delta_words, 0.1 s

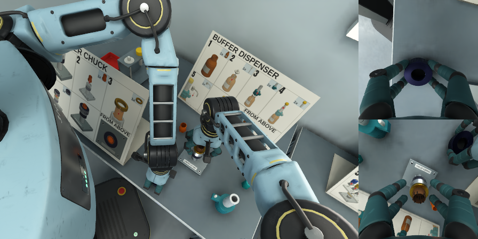R 144 593 261, 0 100 0, -99 0 15, 45, tips 19 -31 131, 19 31 131, -19 31 131, -19 -31 131. L 15 678 183, 0 100 0, 40 0 92, 34, tips 19 25 130, 19 -25 130, -19 -25 130, -19 25 130. Base. Camera 695, 10 85 52, 99 -12 0

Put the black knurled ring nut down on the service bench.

R down 1 away 2 close 23t500512500i500488500m500488500r500512500 L right 0 ccw 1 close 1t500502500i500498500m500498500r500502500 B500500500
